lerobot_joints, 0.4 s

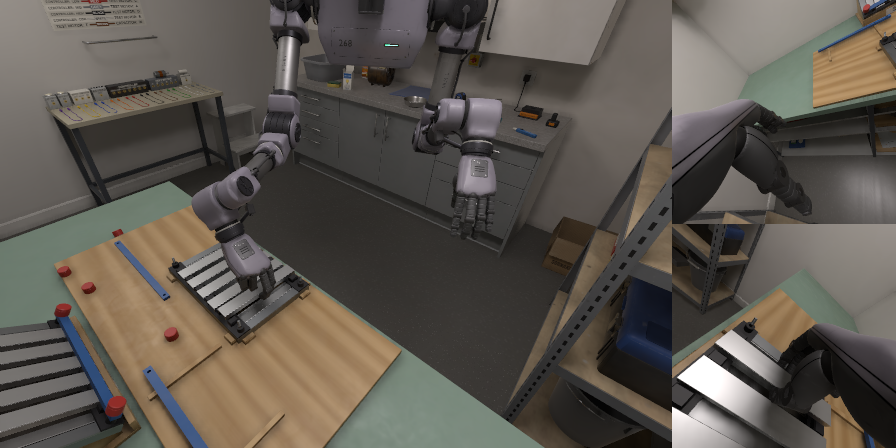R joints 25 -1 68 32 -73 -66, 572 -169 54, 5 -1 -100, 48 88 2, 26, tips 16 25 125, 22 67 126, 5 67 125, -12 42 57, -28 39 52. L joints -5 -4 131 -3 -89 -2, 410 260 214, 0 0 -100, -100 0 0, 96, tips 15 12 123, 26 -105 124, 5 -106 125, -16 -106 122, -40 -102 103. Torso joints 655. Base. Camera 1054 103 634, -79 -15 -60, -20 98 2
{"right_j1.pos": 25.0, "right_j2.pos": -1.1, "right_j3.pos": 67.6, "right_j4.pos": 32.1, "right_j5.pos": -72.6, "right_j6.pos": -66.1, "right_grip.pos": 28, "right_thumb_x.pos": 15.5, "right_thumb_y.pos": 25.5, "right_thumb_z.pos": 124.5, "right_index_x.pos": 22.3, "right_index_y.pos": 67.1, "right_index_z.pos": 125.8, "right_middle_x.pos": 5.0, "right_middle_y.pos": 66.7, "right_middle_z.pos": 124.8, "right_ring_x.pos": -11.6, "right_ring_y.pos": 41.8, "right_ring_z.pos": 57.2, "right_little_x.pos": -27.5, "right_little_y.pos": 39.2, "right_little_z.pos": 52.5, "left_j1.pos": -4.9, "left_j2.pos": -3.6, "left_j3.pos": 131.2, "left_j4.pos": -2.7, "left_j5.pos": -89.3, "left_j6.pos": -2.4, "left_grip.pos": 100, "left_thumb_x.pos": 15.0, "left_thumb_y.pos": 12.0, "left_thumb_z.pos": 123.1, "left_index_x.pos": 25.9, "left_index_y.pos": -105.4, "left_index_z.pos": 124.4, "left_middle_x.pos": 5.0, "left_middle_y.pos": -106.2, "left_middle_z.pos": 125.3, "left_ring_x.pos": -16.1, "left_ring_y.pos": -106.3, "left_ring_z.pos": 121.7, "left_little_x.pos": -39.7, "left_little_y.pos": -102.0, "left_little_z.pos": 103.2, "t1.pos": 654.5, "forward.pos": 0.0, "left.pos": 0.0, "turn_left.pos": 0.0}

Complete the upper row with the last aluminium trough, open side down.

{"right_j1.pos": 25.3, "right_j2.pos": -1.0, "right_j3.pos": 66.0, "right_j4.pos": 32.3, "right_j5.pos": -71.4, "right_j6.pos": -66.9, "right_grip.pos": 12, "right_thumb_x.pos": 16.3, "right_thumb_y.pos": 32.2, "right_thumb_z.pos": 123.3, "right_index_x.pos": 22.2, "right_index_y.pos": 63.4, "right_index_z.pos": 124.5, "right_middle_x.pos": 5.0, "right_middle_y.pos": 64.4, "right_middle_z.pos": 124.3, "right_ring_x.pos": -11.4, "right_ring_y.pos": 41.0, "right_ring_z.pos": 58.0, "right_little_x.pos": -27.1, "right_little_y.pos": 38.5, "right_little_z.pos": 53.2, "left_j1.pos": -4.9, "left_j2.pos": -3.6, "left_j3.pos": 131.2, "left_j4.pos": -2.7, "left_j5.pos": -89.3, "left_j6.pos": -2.4, "left_grip.pos": 100, "left_thumb_x.pos": 15.0, "left_thumb_y.pos": 11.9, "left_thumb_z.pos": 123.1, "left_index_x.pos": 25.9, "left_index_y.pos": -105.4, "left_index_z.pos": 124.4, "left_middle_x.pos": 5.0, "left_middle_y.pos": -106.2, "left_middle_z.pos": 125.3, "left_ring_x.pos": -16.1, "left_ring_y.pos": -106.3, "left_ring_z.pos": 121.7, "left_little_x.pos": -39.7, "left_little_y.pos": -102.0, "left_little_z.pos": 103.2, "t1.pos": 654.6, "forward.pos": 0.0, "left.pos": 0.0, "turn_left.pos": 0.0}
